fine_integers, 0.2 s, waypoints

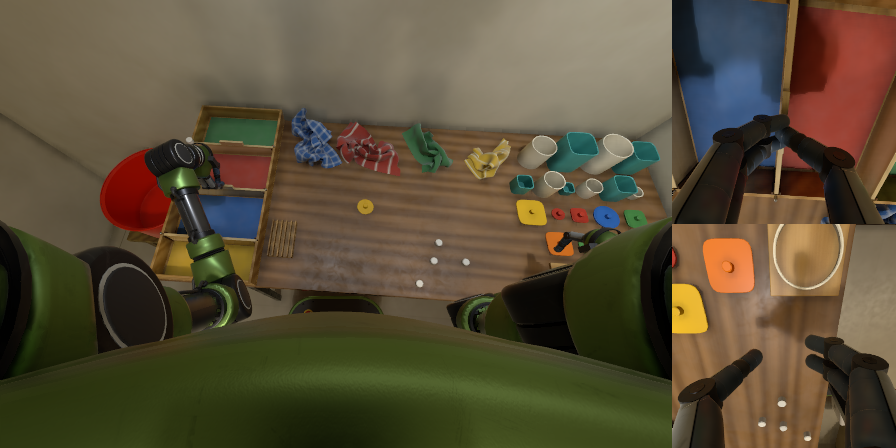R 260 -610 127, 0 0 -100, -100 -2 0, 45, tips 0 -32 146, 12 30 147, -12 30 147. L 517 370 93, 0 0 -100, 100 -7 0, 0, tips 0 0 142, 12 -3 144, -12 -1 145. Base. Head 0 69. Camera 89 0 836, 36 0 -93, 0 -100 0
25993,-60962,12655,-22391,22009,15,4477,0,-3164,14556,1152,3023,14677,-1152,3023,14678,51657,37038,9296,23024,21373,-1,0,0,-32,14208,1151,-278,14427,-1152,-131,14483,0,0,0,2,12003

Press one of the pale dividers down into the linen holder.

25922,-60974,12662,-22381,22000,11,4508,0,-3189,14560,1151,2997,14671,-1151,2997,14671,51646,37105,9715,23033,21381,16,0,0,-1844,13037,1151,1151,13688,-1152,1500,13569,-13,-4,3,2,11989
